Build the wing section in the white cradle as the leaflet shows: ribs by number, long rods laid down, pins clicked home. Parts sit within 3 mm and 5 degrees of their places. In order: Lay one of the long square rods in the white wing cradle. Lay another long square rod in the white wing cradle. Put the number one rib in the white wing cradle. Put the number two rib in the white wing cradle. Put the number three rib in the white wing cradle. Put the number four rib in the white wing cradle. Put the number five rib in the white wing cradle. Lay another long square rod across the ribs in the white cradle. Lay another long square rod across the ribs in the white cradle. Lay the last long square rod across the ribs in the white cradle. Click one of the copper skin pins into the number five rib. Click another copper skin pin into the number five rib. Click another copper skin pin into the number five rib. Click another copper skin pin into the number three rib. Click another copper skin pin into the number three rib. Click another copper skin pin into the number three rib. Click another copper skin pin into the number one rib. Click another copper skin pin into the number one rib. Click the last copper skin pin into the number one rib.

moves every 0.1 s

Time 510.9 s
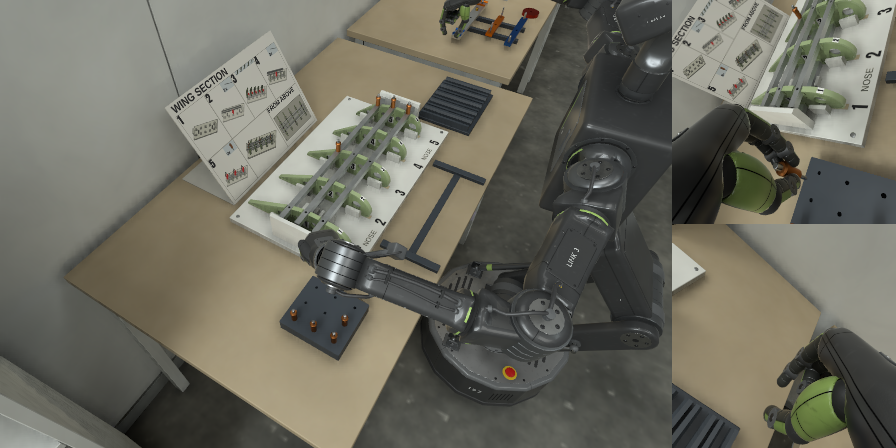C552 R593676580500600500409500542011t515528625i515565626m507543574r490540566l478539560e689643560 L500685368495600505525506403005t515463624i523444625m507442625r490458556l478458551e576649319

L503499512
hold
hold
hold
hold
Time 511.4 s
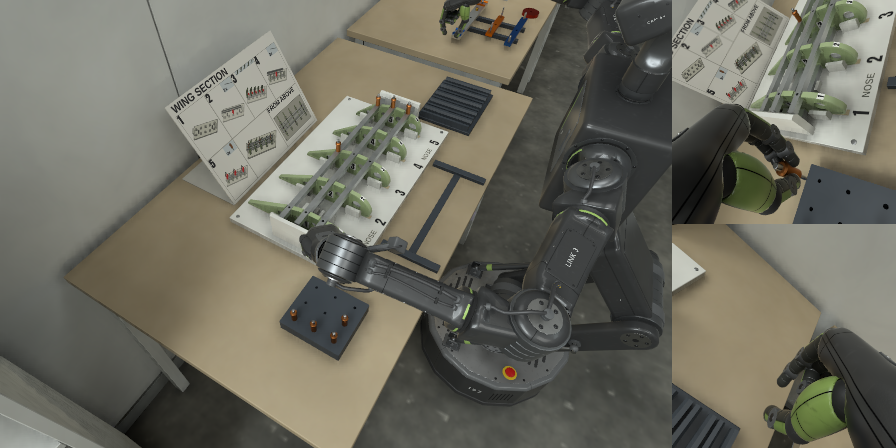C552 R593675580500600500409500542011t515528625i515565626m507543574r490540566l478539560e689643560 L501685370495600505525506403005t515463624i523444625m507442625r490457556l478458551e575650320

L502499510
L504499522
L507499535
L509498544
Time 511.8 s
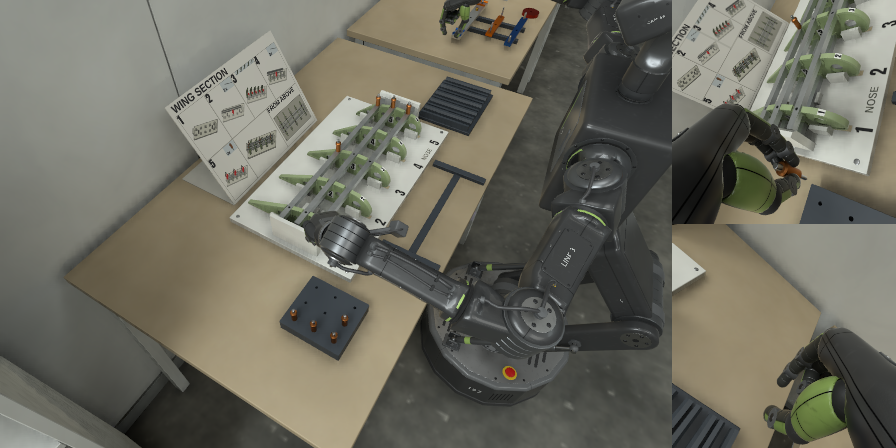C552 R593675580500600500409500542011t515528625i515565626m507543574r490540566l478539560e689643560 L502685381495600505525506403005t515463624i523444625m507442625r490457556l478458551e574650321

L509498549501499500500
L509499550
L510499550
L510499551
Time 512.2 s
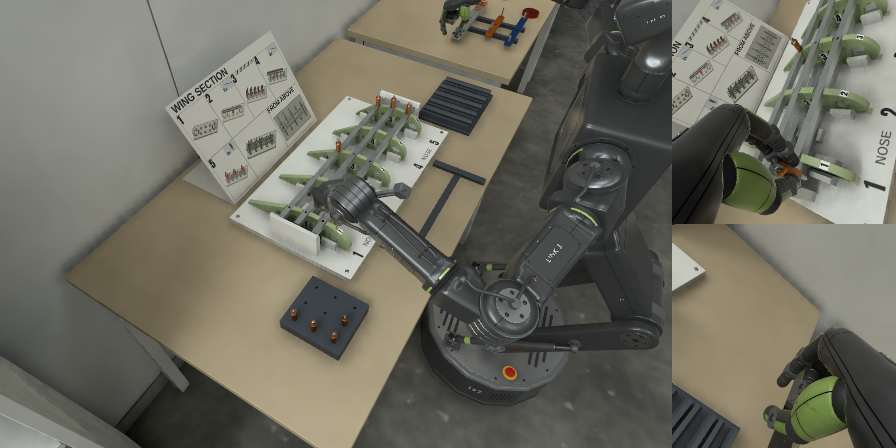C552 R593676580500600500409500542011t515528625i515565626m507543574r490540566l478539560e689643560 L506685403495600505526506404005t515463624i523444625m507442625r490457556l478458551e567653326

L510498551e480505522
L510498551e479504525
L510498550e479503527
L510500550e479504530
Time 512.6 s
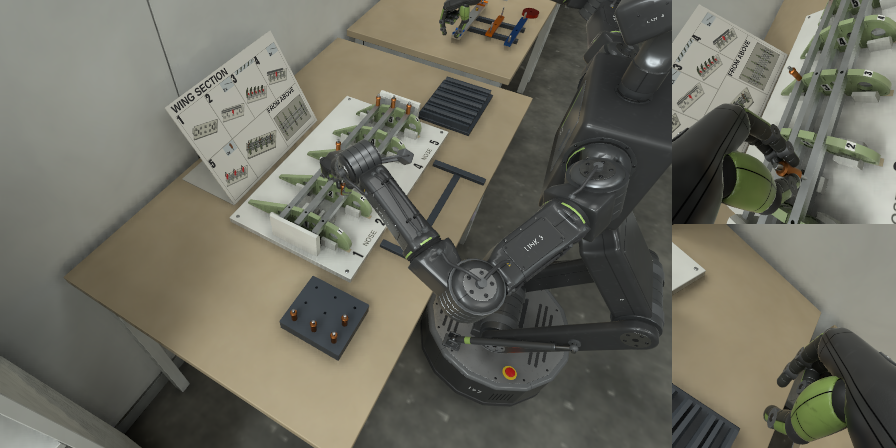C552 R593676580500600500409500542011t515528625i515565626m507543574r490540566l478539560e689643560 L509685422496600505526506404005t515463624i523444625m507442625r490457556l478458551e558655337

L510499550e480504532
L510498550e481502534
L510499551
L510499550
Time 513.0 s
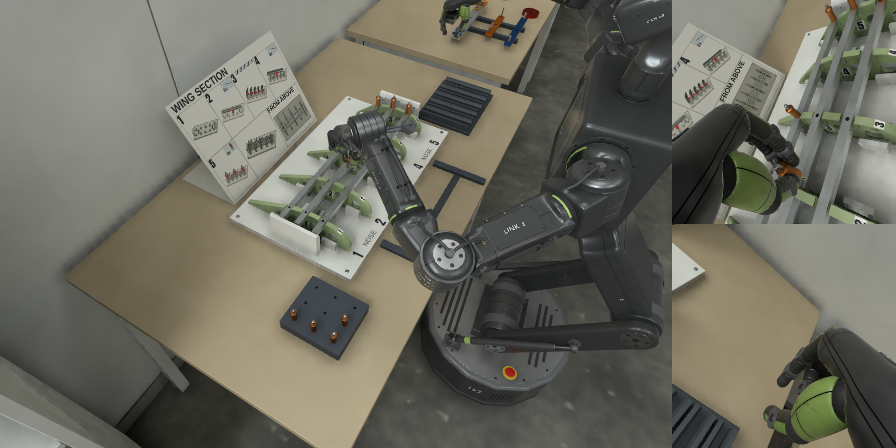C552 R593676580500600500409500542011t515528625i515565626m507543574r490540566l478539560e689643560 L513685447496600505526506404005t515463624i523444625m507442625r490457556l478458551e550657352

L510499548
L509498546
L508500540
L507502533
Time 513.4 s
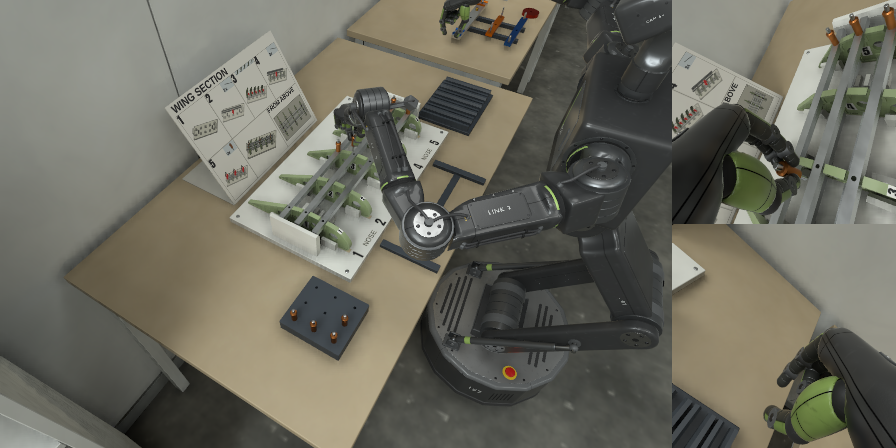C552 R593676580500600500409500542011t515528625i515565626m507543574r490540566l478539560e689643560 L517685466495600504526505404005t515463624i523444625m507442625r490457556l478458551e545657368

L504507520t500492497
L502511508501500500500
L501508500
L500502498i500504499
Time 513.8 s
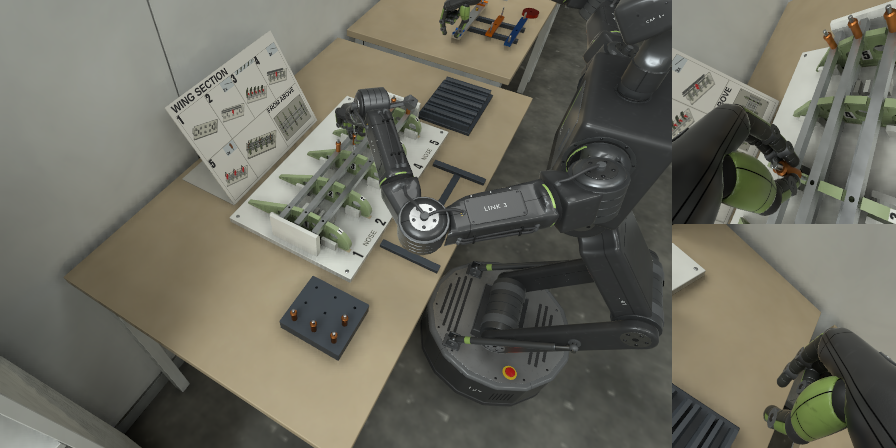C552 R593676580500600500409500542011t515528625i515565626m507543574r490540566l478539560e689643560 L517689470496600505526506404005t515463623i523444625m507442625r490457556l478458551e544659373

hold
L501499499
L501499499
L500503498
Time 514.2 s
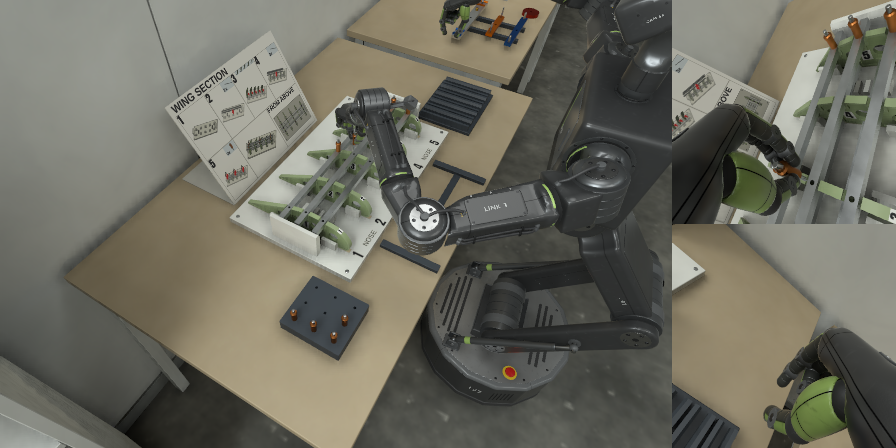C552 R593676580500600500409500542011t515528625i515565626m507543574r490540566l478539560e689643560 L517689470495600505526506404005t515463623i524445625m507442625r490457556l478458551e544659373

L499508498501500499500
L499509498
L500507498501500499500
L500506498
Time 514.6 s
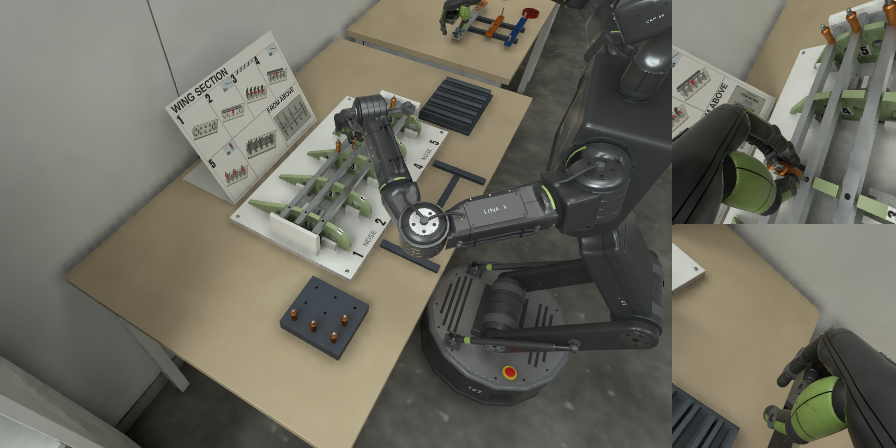C552 R593676580500600500409500542011t515528625i515565626m507543574r490540566l478539560e689643560 L517693470497600506526507404005t515463623i524445625m507442625r490457556l478458551e545661372

L500506499
hold
L501501499t500492498m499505498
hold
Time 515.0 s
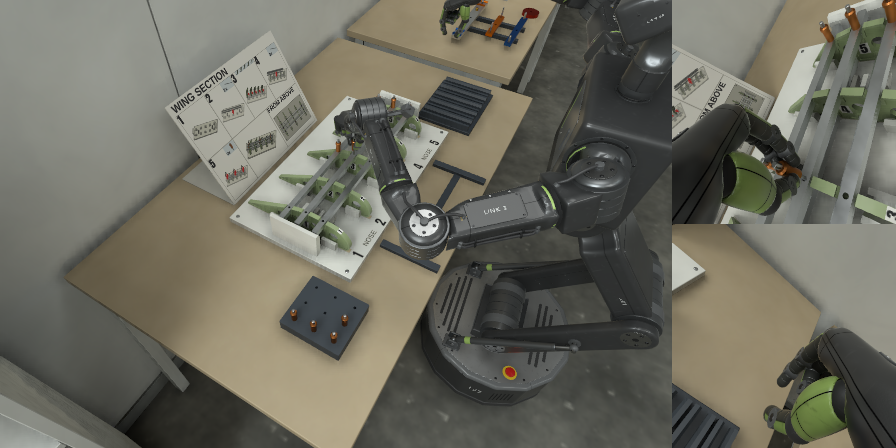C552 R593676580500600500409500542011t515528625i515565626m507543574r490540566l478539560e689643560 L517694470497600506526507404005t515463623i524445625m506442625r490457556l478458551e545662372

hold
L501502498t501486495i498507497m500508497
L501504498t502479492i497510496m500512495e500499499
L500507499i497510495
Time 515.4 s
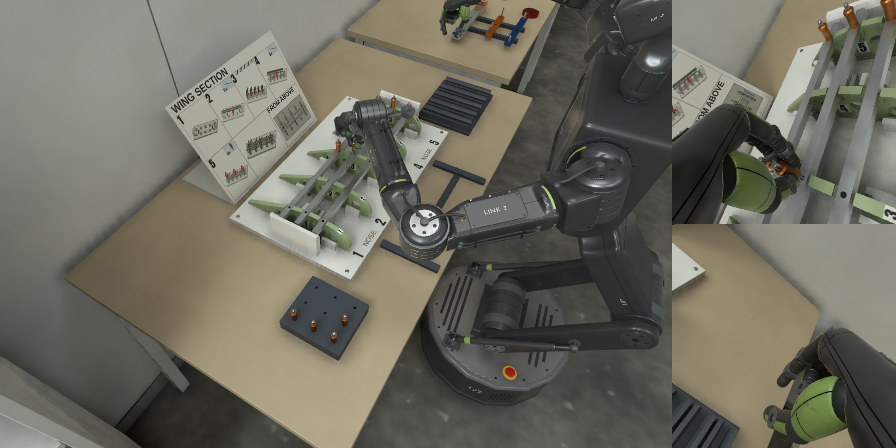C552 R593676580500600500409500542011t515528625i515565626m507543574r490540566l478539560e689643560 L517695470497600506526507404003t515462623i524445625m506442625r490457556l478458551e545662372

L500508499t502479491i498511495m499512494
L501510498m499513494
L501511498i498510496
L500512499
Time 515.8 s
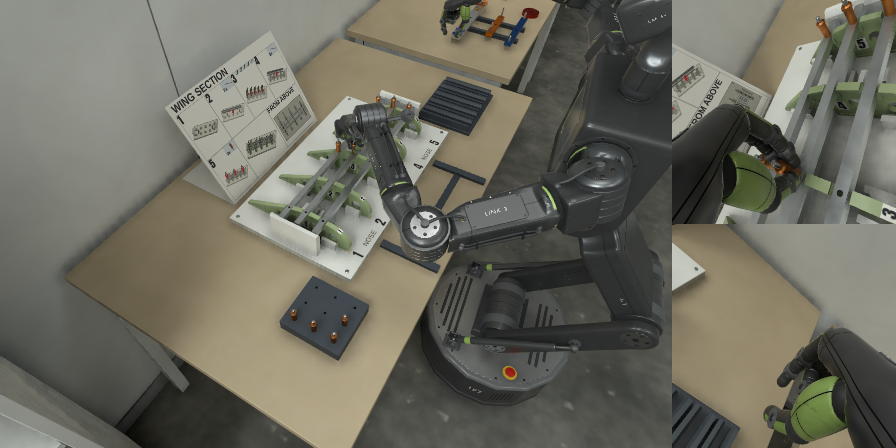C552 R593676580500600500409500542011t515528625i515565626m507543574r490540566l478539560e689643560 L517698470497600507526507404002t515461623i524446624m506443625r490457556l478458551e545663371

L500513499
hold
hold
hold
L500504499
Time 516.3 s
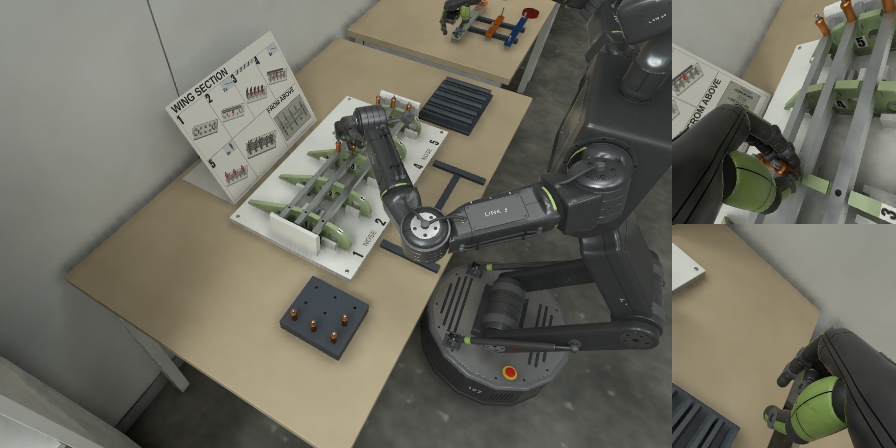C552 R593676580500600500409500542011t515528625i515565626m507543574r490540566l478539560e689643560 L517698470496600507526508404002t515461623i524447624m506443625r490457556l478458551e545664371

L500501499
L500499499
L500497499
hold
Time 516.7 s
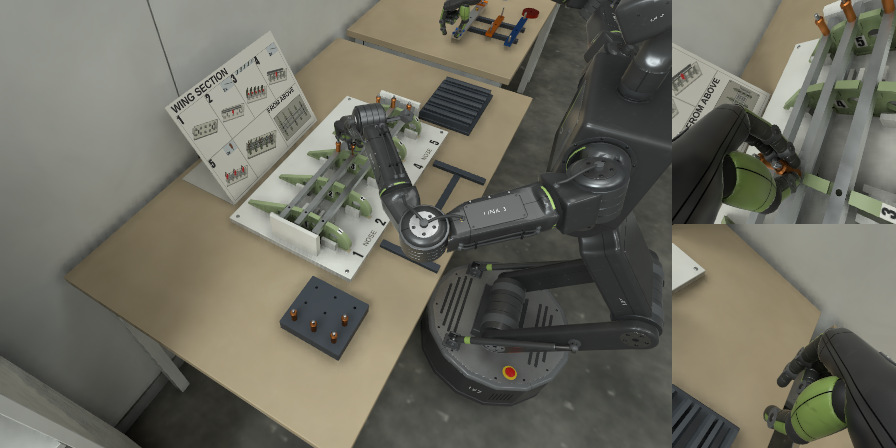C552 R593676580500600500409500542011t515528625i515565626m507543574r490540566l478539560e689643560 L517698470497600506526507404002t515461623i524446624m506443625r490457556l478458551e545663372

hold
Lt500489496i498504498m500507497
Lt500499500i500500499m500501500
Lt500502500i500498500m500498500
Lt500504500i501496500m500496500
Lt500508500i501490501m500491500r500501502l500501501
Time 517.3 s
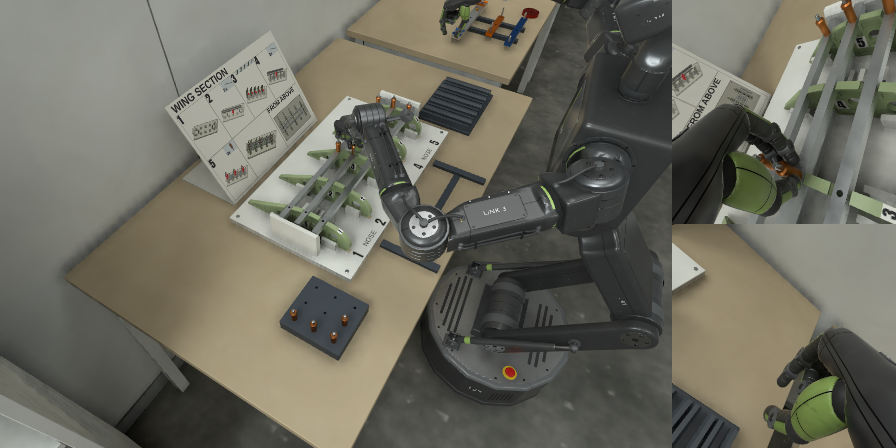C552 R593676580500600500409500542011t515528625i515565626m507543574r490540566l478539560e689643560 L517698470497600506526507404008t515465624i524444624m506440625r490457556l478458551e545663372

Lt500510500i501488501m500491500r500500504l500500503
Lt500507501i499492501m500495500r500501504l500501503
Lt500503501r500503504l501503504
L501493498i499500500r500503504l501502504
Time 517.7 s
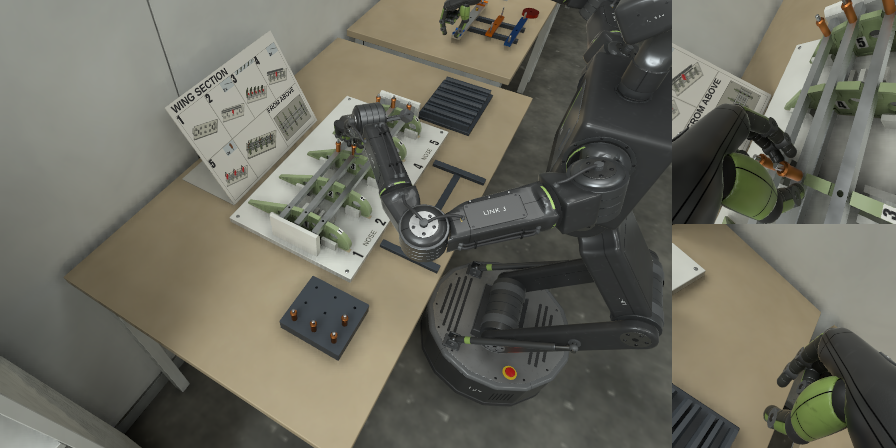C552 R593676580500600500409500542011t515528625i515565626m507543574r490540566l478539560e689643560 L517697470497600506526507404026t515474624i524433625m506433625r490459561l478461556e545663372

L501482497r500501504l501501504
L500475488r500499503
L499476472r500500502l500500502
L497482456r500500502
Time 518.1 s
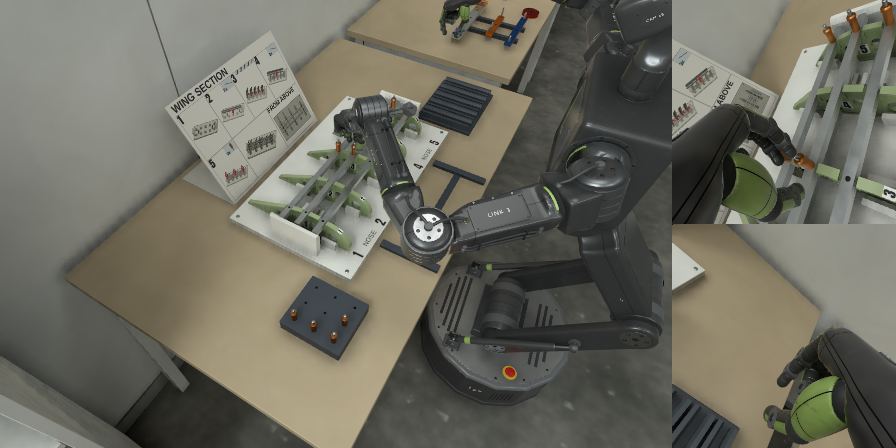C552 R593676580500600500409500542011t515528625i515565626m507543574r490540566l478539560e689643560 L517689465497600506526507404026t515473625i524433625m506433625r490459565l479461559e545660367

L497491447500500500500
L497498444e515495455
L497499445
L497499445499500500500
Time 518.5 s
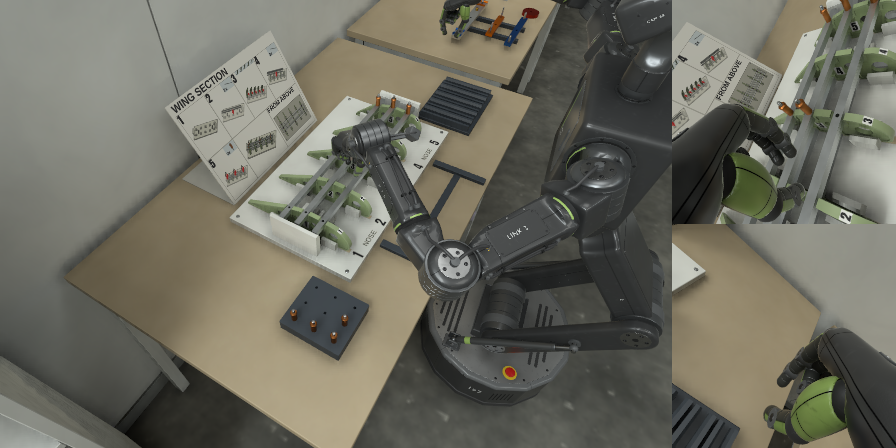C552 R593676580500600500409500542011t515528625i515565626m507543574r490540566l478539560e689643560 L515687439496600506526507404026t515473625i524433625m506433625r490460566l479461559e552658348

L496500444
L496499444
L497499443
L497499444
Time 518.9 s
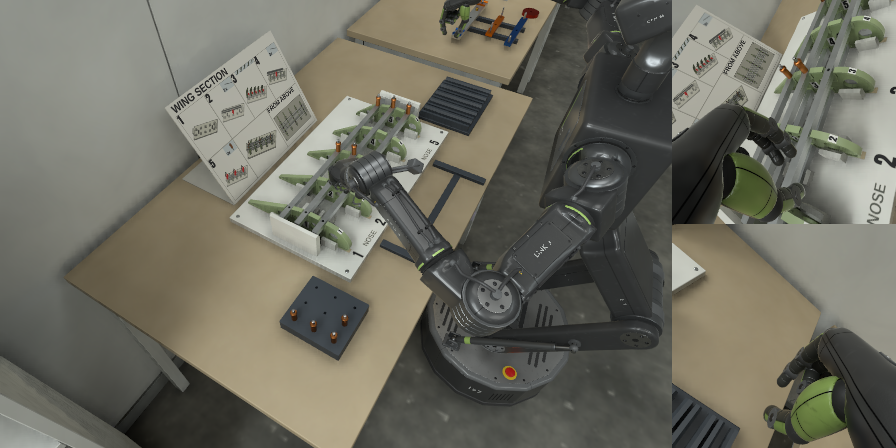C552 R593676580500600500409500542011t515528625i515565626m507543574r490540566l478539560e689643560 L514687418496600506526507404026t515473625i524433625m506433625r490460566l479461559e563655331

L497500445499500500500
L497500445
L497499444
L497499444
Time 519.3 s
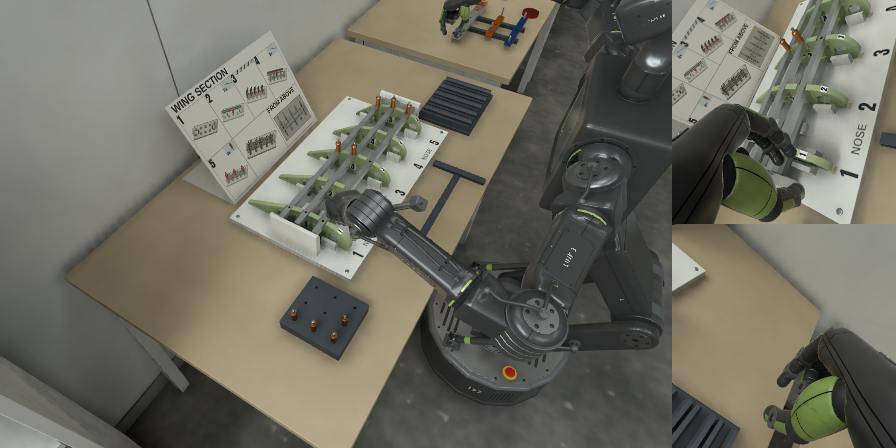C552 R593676580500600500409500542011t515528625i515565626m507543574r490540566l478539560e689643560 L512687391496600506526507404026t515473625i524433625m506433625r490460566l479461559e575651320

L497499444
L497499444
L497499444499500500500
L497503447
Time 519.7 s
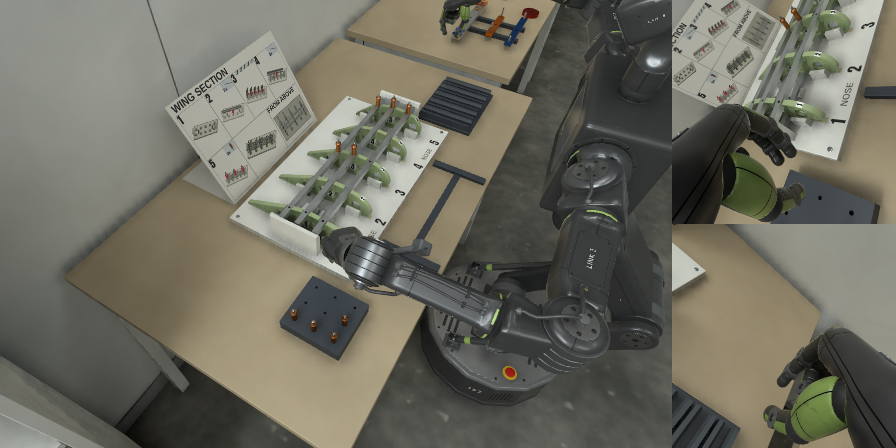C552 R593675580500600500409500542011t515528625i515565626m507543574r490540566l478539560e689643560 L511687367496600506526506404026t515473625i524433625m506433625r490460566l479461559e585645314

L497510449
L498519459
L499528476
L499530490
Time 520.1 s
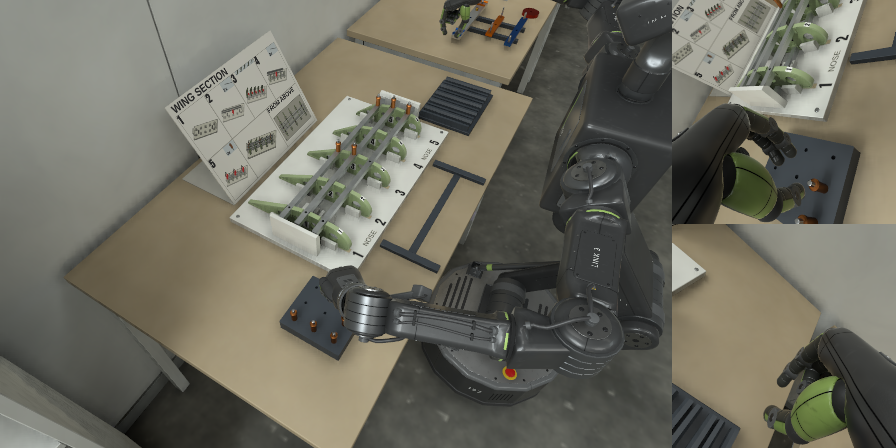C552 R593675579500600500409500542011t515528625i515565626m507543574r490540566l478539560e689643560 L510695353496600506526507404026t515473625i524433625m506433625r490460566l479461559e588643312

L500525497
L501516500499500501500
hold
L501500500
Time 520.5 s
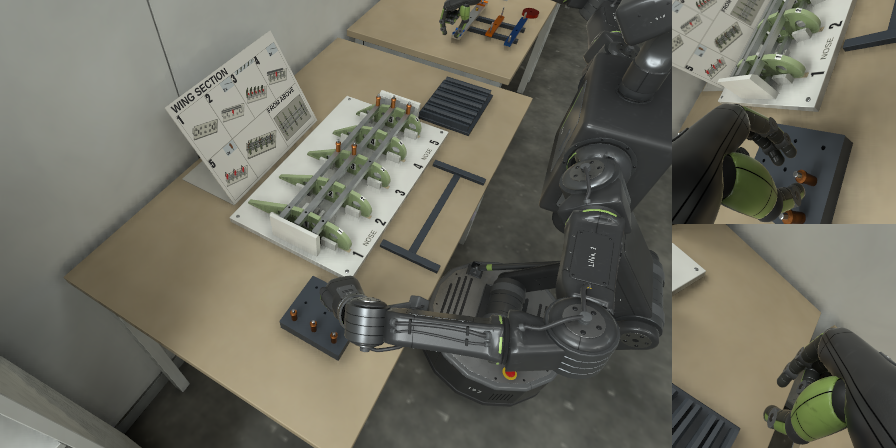C552 R593675579500600500409500542011t515528625i515565626m507543574r490540566l478539560e689643560 L510703353495600505526506404026t515473625i524433625m506433625r490460566l479461559e588644312

hold
hold
L499508500500501500500t500501500i500499500m500499500
L499517500
L500520501
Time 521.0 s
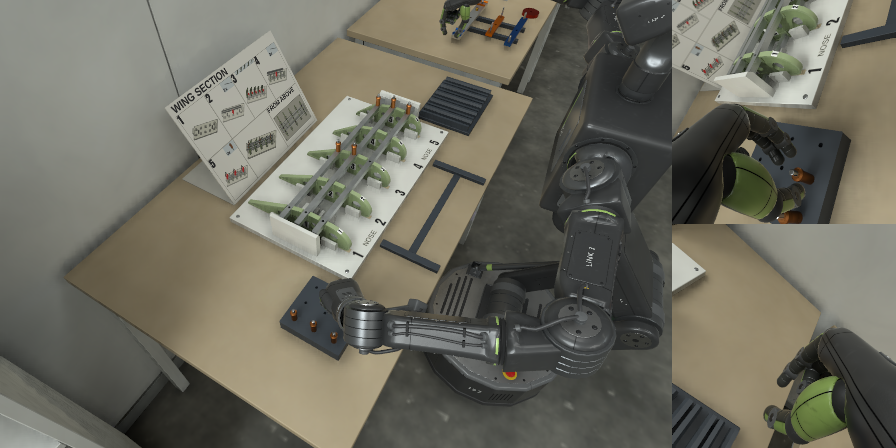C552 R593675580500600500409500542011t515528625i515565626m507543574r490540566l478539560e689643560 L510706353495600505525506403027t515474625i524432625m506432625r490460566l479461559e587645313

L500516500
L500511500
L501508500
L501504500
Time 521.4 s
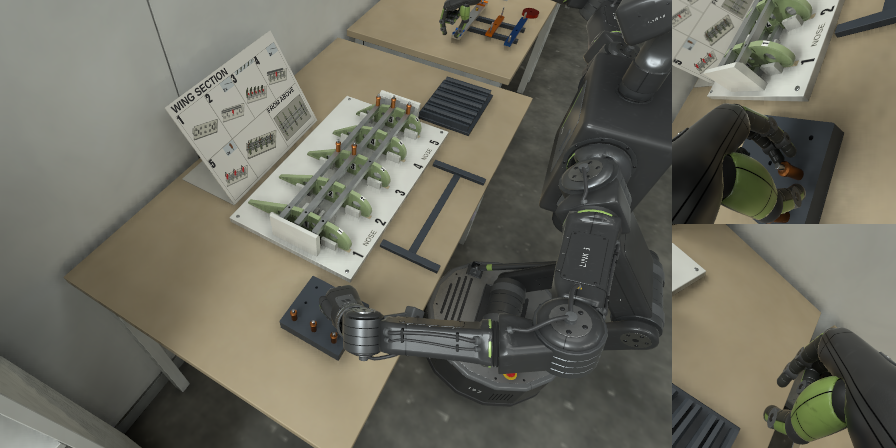C552 R593675579500600500409500542011t515528625i515565626m507543574r490540566l478539560e689643560 L510712353495600505526506404028t515474625i524432625m506432625r490460566l479461559e586646313

hold
hold
Lt500494500i500505500m500505500
hold
Lt500494500i500505500m500505500
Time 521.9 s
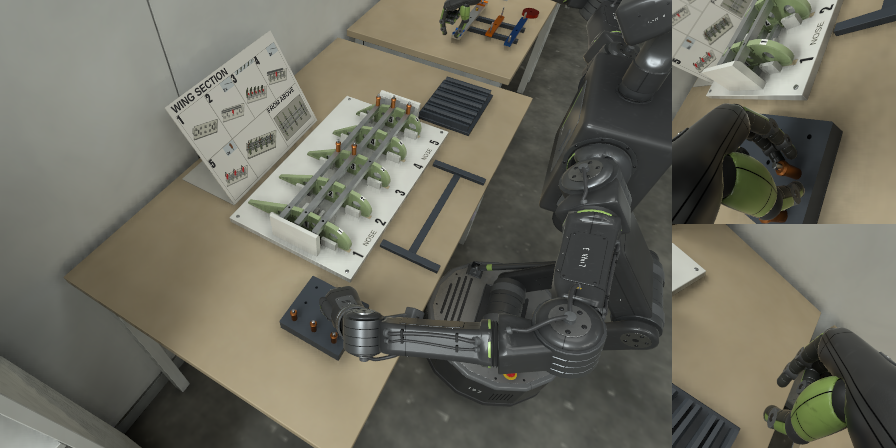C552 R593675579500600500409500542011t515528625i515565626m507543574r490540566l478539560e689643560 L510713353495600505526506404020t515470625i524436625m506435625r490460566l479461559e585646313

Lt500495500i500505500m500505500
Lt500495500i500505500m500505500
Lt500495500i500505500m500505500
Lt500498499i499501499m500501499
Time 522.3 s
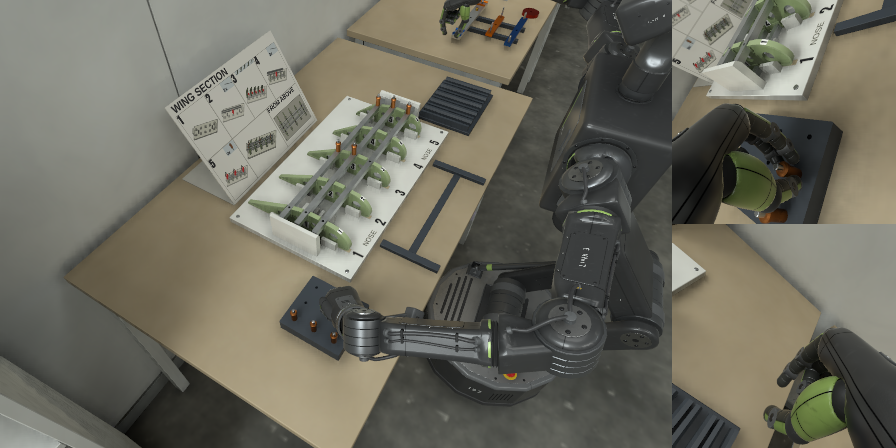C552 R593675579500600500409500542011t515528625i515565626m507543574r490540566l478539560e689643560 L510713353495600505526506404009t515465625i524441625m506441626r490460566l479461559e585646313

Lt500494498i499503499m500503499r500500499l500500499
Lt500492497i499503499m500504498r500500497l501500497
Lt500494498
Lt500493498r500500497l501499497
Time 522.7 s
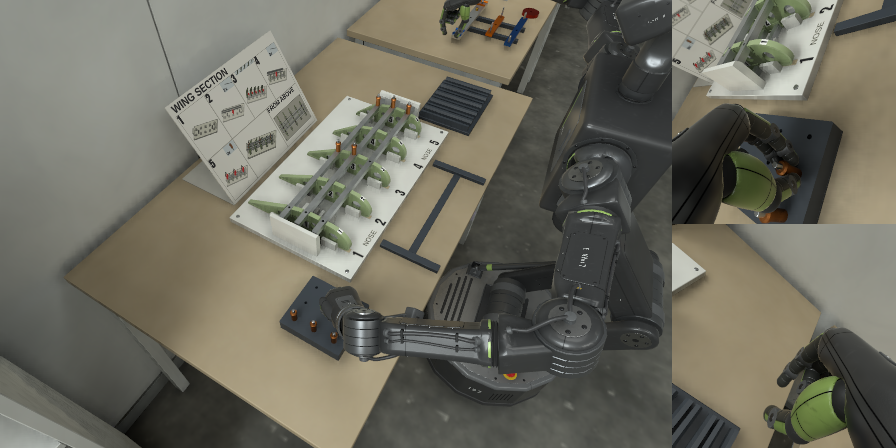C552 R593675579500600500409500542011t515528625i515565626m507543574r490540566l478539560e689643560 L510713353495600505526506404006t516463624i523443625m506441625r490460563l479461557e585646313

Lt500492498i499504499m499505498r500500497l501499497
L500498500
L500492500r500500497l500500498
L501483501t500491497m500505498l500500498
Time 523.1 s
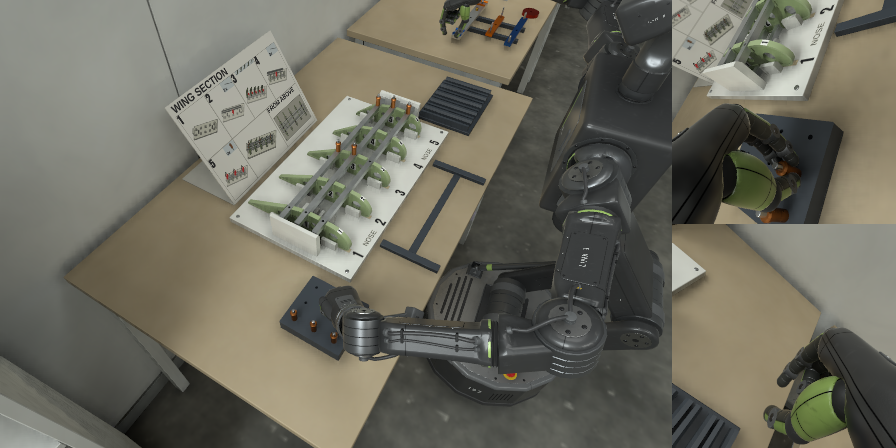C552 R593675579500600500409500542011t515528625i515565626m507543574r490540566l478539560e689643560 L509712353495600505525506403005t516463624i523443625m506442625r490460560l479460554e586646313

L501473500r500499497l500500498
L501464500
L501455501
L502451504t500492497i500504498r499499498l500499499
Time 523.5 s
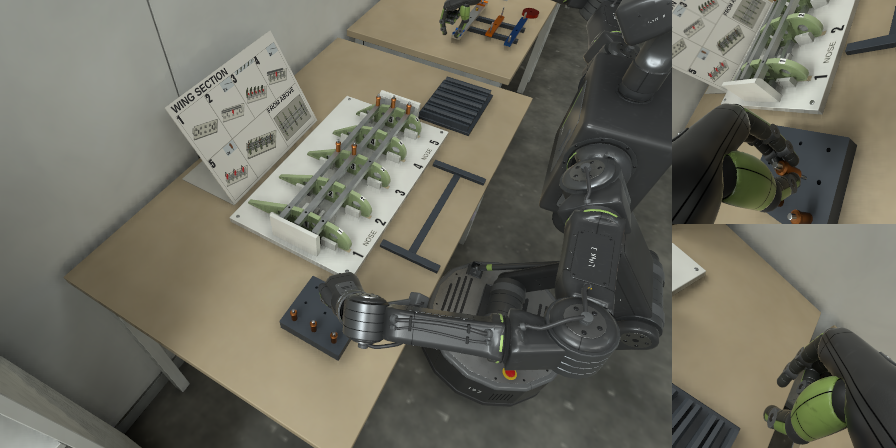C552 R593675579500600500409500542011t515528625i515565626m507543574r490540566l478539560e689643560 L509697353495600505526506404005t516462624i523443625m506442625r490459558l479460552e588643312

L503461514
L504474524
L504486526r500499499l500499499
L504495521
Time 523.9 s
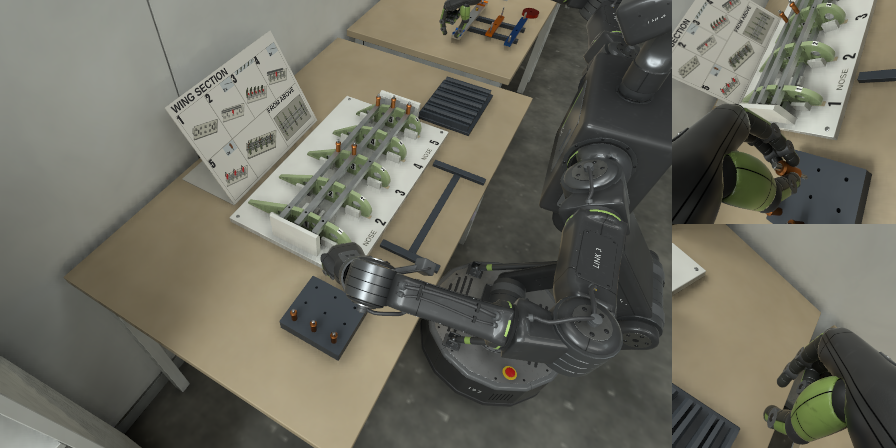C552 R593675580500600500409500542011t515528625i515565626m507543574r490540566l478539560e689643560 L511685361495600504525505403005t516462624i524444624m506442625r490458556l478459551e587643313

L502499512
L501499503501500500500
hold
hold
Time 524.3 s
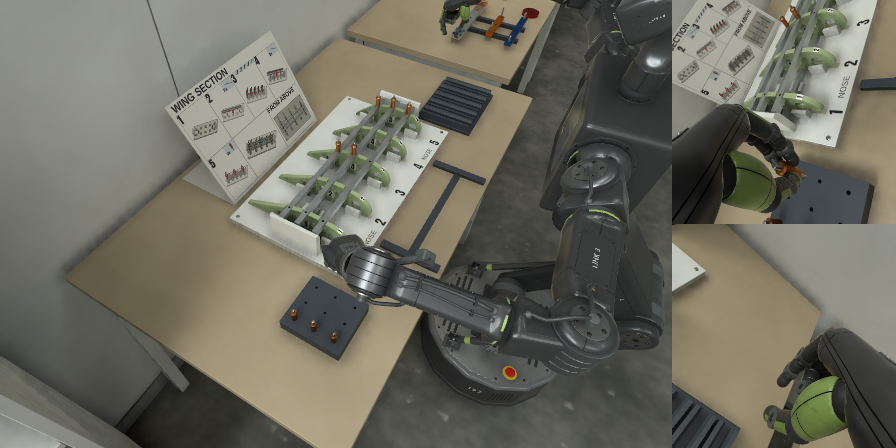C552 R593675580500600500409500542011t515528625i515565626m507543574r490540566l478539560e689643560 L511685364495600505525506403005t516462624i524444624m506442625r490457556l478458551e587643313

hold
hold
L502499511
L504499523
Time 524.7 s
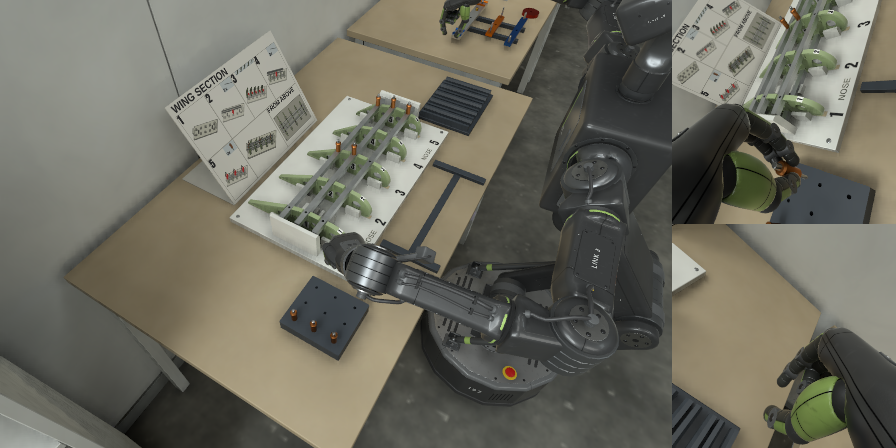C552 R593675579500600500409500542011t515528625i515565626m507543574r490540566l478539560e689643560 L512685367496600505525506403005t516462624i524444624m506442625r490457556l478458551e586644313

L507499535
L508499544
L509499550
L510499551
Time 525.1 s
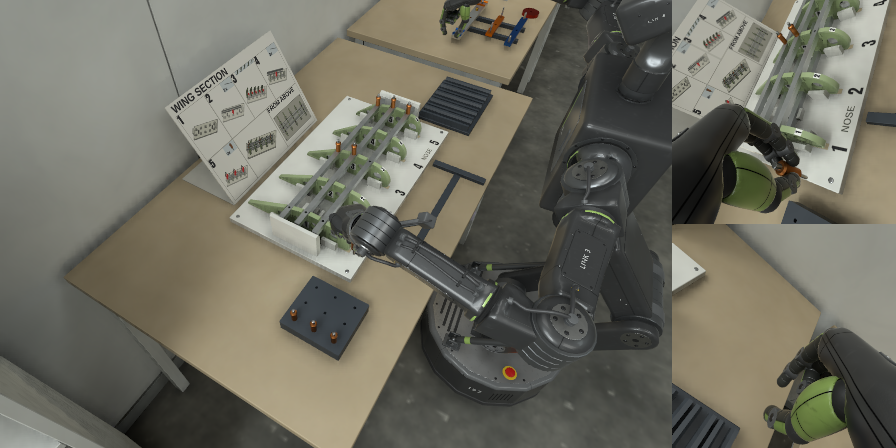C552 R593676580500600500409500542011t515528625i515565626m507543574r490540566l478539560e689643560 L515685385496600505525506403005t516462624i524444624m506442625r490457556l478458551e582647315

Re500500499 L510499551e480509513
L510499551e477508516
L509498551
L510499551
